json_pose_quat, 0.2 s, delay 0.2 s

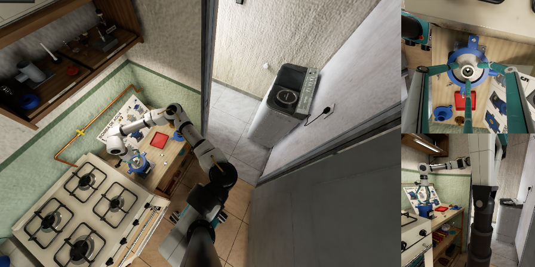R 561 -20 955, 0 0 -100, 98 -21 0, 53, tips 0 -33 199, 28 17 199, -28 17 199. Base. Camera 18 -56 1987, 28 -36 -89, -78 -62 0
{"arm": {"position": [0.561, -0.020, 0.955], "rotation": [0.001, -0.776, -0.630, -0.001], "gripper": 0.053, "thumb": [0.000, -0.033, 0.199], "index": [0.028, 0.017, 0.199], "middle": [-0.028, 0.017, 0.199]}, "base": [0.000, 0.000, 0.000]}

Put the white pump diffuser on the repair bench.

{"arm": {"position": [0.562, -0.020, 0.945], "rotation": [0.000, -0.776, -0.630, -0.001], "index": [0.028, 0.016, 0.199]}}
